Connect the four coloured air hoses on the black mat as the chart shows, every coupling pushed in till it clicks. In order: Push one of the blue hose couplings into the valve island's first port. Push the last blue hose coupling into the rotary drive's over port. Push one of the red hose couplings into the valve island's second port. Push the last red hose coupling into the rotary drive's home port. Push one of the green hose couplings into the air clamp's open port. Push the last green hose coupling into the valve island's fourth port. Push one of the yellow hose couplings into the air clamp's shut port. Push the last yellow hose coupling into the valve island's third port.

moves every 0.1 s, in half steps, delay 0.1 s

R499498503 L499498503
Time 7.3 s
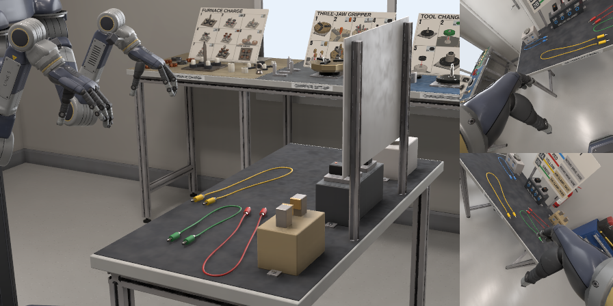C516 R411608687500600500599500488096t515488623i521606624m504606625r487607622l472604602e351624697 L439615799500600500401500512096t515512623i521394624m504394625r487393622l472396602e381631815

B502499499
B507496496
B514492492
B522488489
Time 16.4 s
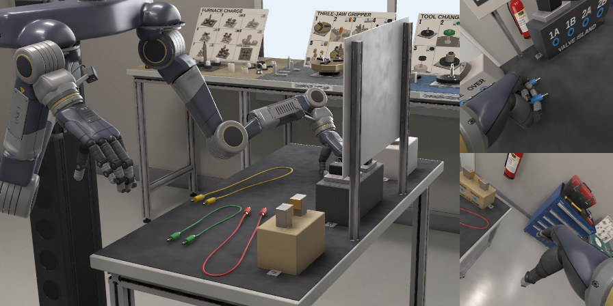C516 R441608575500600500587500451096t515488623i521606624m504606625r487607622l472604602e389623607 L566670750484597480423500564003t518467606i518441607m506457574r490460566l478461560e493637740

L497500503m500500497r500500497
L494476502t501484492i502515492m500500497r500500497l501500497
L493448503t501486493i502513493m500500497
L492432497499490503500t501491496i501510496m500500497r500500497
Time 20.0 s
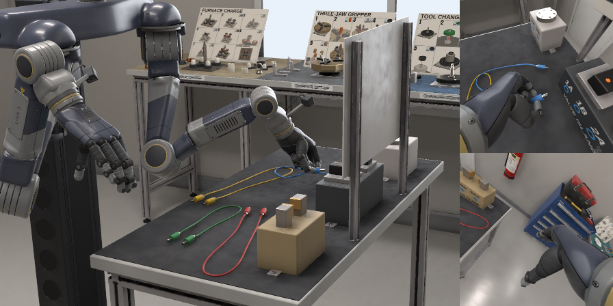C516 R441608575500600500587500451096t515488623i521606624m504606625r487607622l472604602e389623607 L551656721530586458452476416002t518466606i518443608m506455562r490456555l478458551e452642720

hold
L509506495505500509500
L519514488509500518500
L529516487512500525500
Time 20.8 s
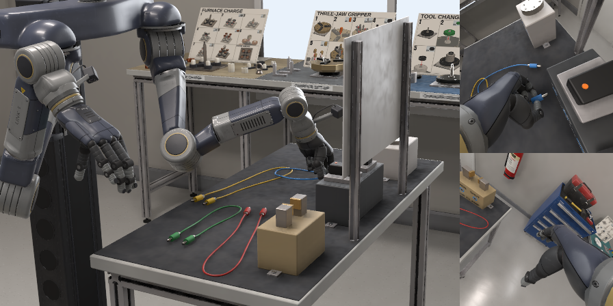C516 R441608575500600500587500451096t515488623i521606624m504606625r487607622l472604602e389623607 L559660717512594468456476413002t518466606i518443608m506455562r490456555l478458551e465633709

L506498500500500500500
hold
hold
L502502499
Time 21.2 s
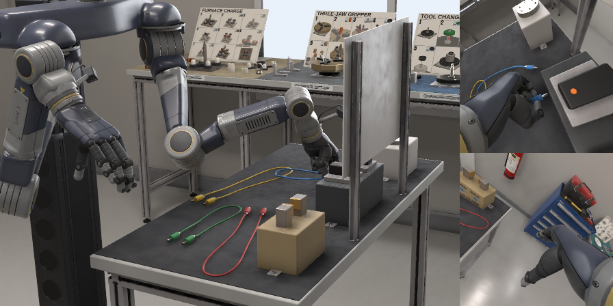C516 R441608575500600500587500451096t515488623i521606624m504606625r487607622l472604602e389623607 L561660716511594469456476413002t518466606i518443608m506455562r490456555l478458551e468632708

L507502497497498499500
L509502496
L507500497
hold
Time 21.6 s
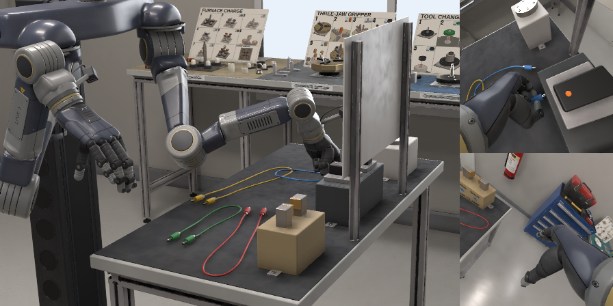C516 R441608575500600500587500451096t515488623i521606624m504606625r487607622l472604602e389623607 L562661715512594468457476413002t518466606i518443608m506455562r490456555l478458551e469631708

L501500502500500500500
hold
hold
L500500500
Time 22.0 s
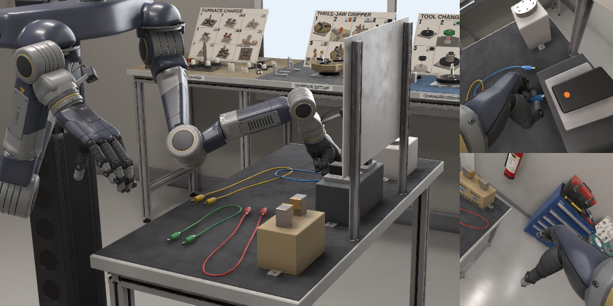C516 R441608575500600500587500451096t515488623i521606624m504606625r487607622l472604602e389623607 L562661715512594468457476413002t518466606i518443608m506455562r490456555l478458551e470631707

L506500498
L510500494t501491495i502509495
L512498493t501490495i502511494
L514498492t502488494i503512493
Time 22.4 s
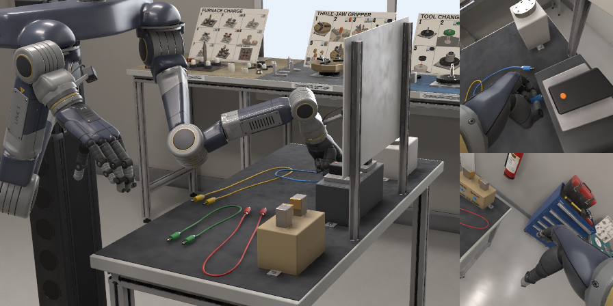C516 R441608575500600500587500451096t515488623i521606624m504606625r487607622l472604602e389623607 L563661714512594468457476413002t517466606i518443608m506455562r490456555l478458551e470630707

L518498491t502487493i503514492
L519498488t503485492i503515491
L517500487i503516490
L514500491t504485492
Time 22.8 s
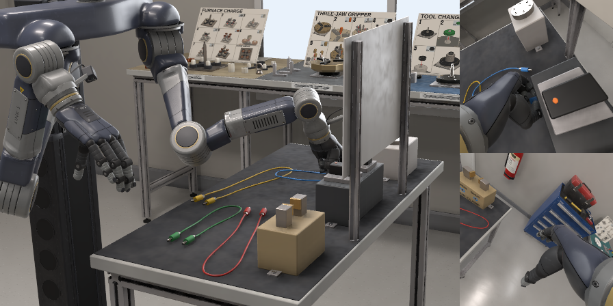C516 R441608576500600500587500451096t515488623i521606624m504606625r487607622l472604602e389623607 L566661713511594468457476413001t515465605i519443607m506455562r490456555l478458551e473629707

L512500491
hold
hold
L505500496
L497498499
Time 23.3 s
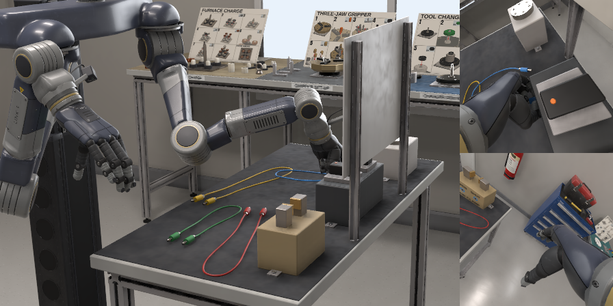C516 R441608576500600500587500451096t515488623i521606624m504606625r487607622l472604602e389623607 L566661713512594468458476413001t514464605i519443607m506455562r490456555l478458551e473629706

L494500502
L491500504
hold
hold
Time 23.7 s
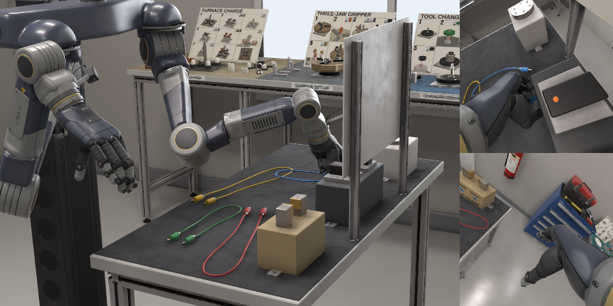C516 R441608575500600500587500451096t515488623i521606624m504606625r487607622l472604602e389623607 L565661713512594468457476413001t516465605i520443607m506455562r490456555l478458551e472630707

Lt502488494i501512493
L496498500t500496498i500505498
Lt500501500i499500500
Lt500502500i499499500
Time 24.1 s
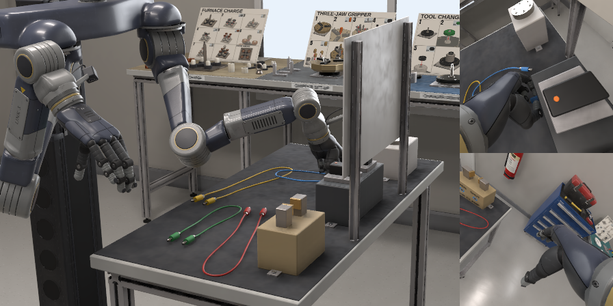C516 R441608575500600500587500451096t515488623i521606624m504606625r487607622l472604602e389623607 L565661713512594468457476413001t517465605i521442608m506455562r490456555l478458551e472630707

L496500501t500504501i500498499
L495496504t500505501i500497499
L491474505i499495499m500501505r500502504l500502504
L483452513501502497500i499495500m500502507l500501503
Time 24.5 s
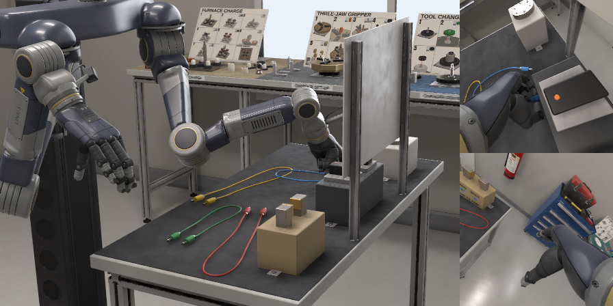C516 R441608575500600500587500451096t515488623i521606624m504606625r487607622l472604602e389623607 L564660713511594468457476413008t517470606i520438608m506455562r490456555l478458551e471630707

L461450526501508491500t501501500i498497500m500502508r500502507l501502506
L443460541501516487500m500500507r500501503
L458472553503524486500l500500503
L486484559506530489500m500500503r500500502l500500502
